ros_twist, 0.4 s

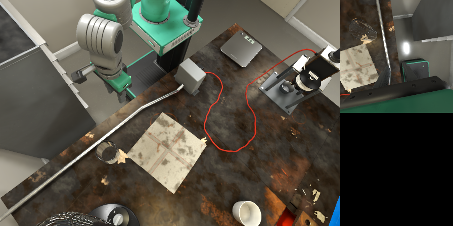R 527 303 1019, 0 -1 -100, 9 -100 1, 42. Camera 657 576 1579, -36 -17 -92, -70 69 15

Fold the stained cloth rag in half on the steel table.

twist: {linear: {x: -0.021, y: 0.210, z: -0.097}, angular: {x: 0.00, y: 0.00, z: 0.08}}
gripper: {position: 0.021}
